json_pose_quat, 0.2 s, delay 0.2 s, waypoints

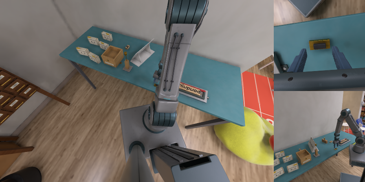R 367 -138 58, 0 0 -100, 63 77 0, 56. Base. Head -12 63. Camera -15 137 746, 44 -9 -89, -21 -98 0
{"arm": {"position": [0.367, -0.138, 0.058], "rotation": [0.001, -0.336, -0.942, 0.000], "gripper": 0.056}, "base": [0.000, 0.000, 0.000], "head": [-0.211, 1.101]}

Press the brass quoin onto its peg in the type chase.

{"arm": {"position": [0.369, -0.138, 0.032], "rotation": [-0.002, -0.332, -0.943, -0.002]}, "head": [-0.209, 1.098]}
